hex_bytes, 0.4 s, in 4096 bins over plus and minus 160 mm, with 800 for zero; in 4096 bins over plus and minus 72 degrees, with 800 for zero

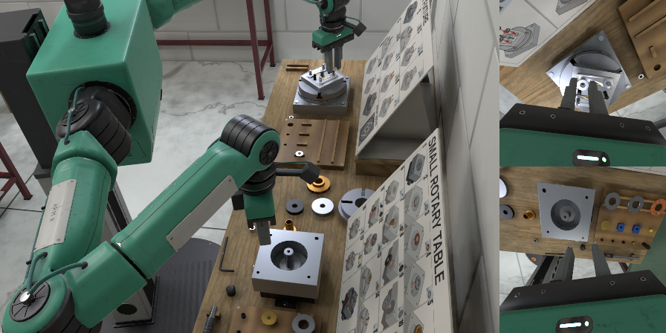R -58 702 601, 0 100 0, 7 0 -100, 30. L 148 788 1268, 0 100 0, -85 0 -53, 19. Base. Camera 906, -8 67 74, 99 12 0

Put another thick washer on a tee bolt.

800800800800800800B9A8027FD81B800800800FF5800800800
